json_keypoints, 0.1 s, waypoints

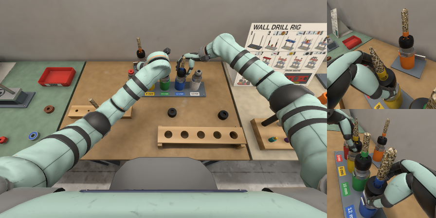R 577 -91 923, -29 36 -88, 78 63 0, 40, tips 12 11 105, 20 64 105, 5 63 106. L 574 76 925, 45 -16 -88, -33 -95 0, 42, tips 13 -11 104, 20 -64 106, 6 -66 105. Base. Head 0 56. Camera 109 0 1393, 48 0 -88, 0 -100 0
{"right": {"points": [612.2, -134.0, 1028.9, 553.4, -109.6, 922.8, 600.3, -71.4, 922.8], "thumb": [12.3, 10.6, 104.7], "index": [20.0, 64.1, 105.4], "middle": [5.2, 63.3, 105.6]}, "left": {"points": [520.2, 94.8, 1030.4, 564.0, 46.9, 924.9, 584.2, 105.1, 924.7], "thumb": [12.7, -10.7, 104.5], "index": [20.5, -63.8, 105.7], "middle": [6.1, -66.2, 105.3]}, "base": [0.0, 0.0, 0.000], "head": [0.000, 0.979]}

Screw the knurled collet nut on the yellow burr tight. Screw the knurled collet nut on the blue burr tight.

{"right": {"points": [610.8, -134.3, 1028.9, 558.3, -104.1, 922.8, 594.1, -76.1, 922.8], "thumb": [13.5, 19.4, 103.7], "index": [20.0, 62.4, 105.4], "middle": [5.3, 60.1, 105.3]}, "left": {"points": [519.6, 94.3, 1029.5, 565.1, 54.1, 923.5, 580.3, 96.9, 923.6], "thumb": [13.6, -20.2, 103.6], "index": [20.0, -59.5, 105.5], "middle": [5.1, -60.4, 104.5]}}
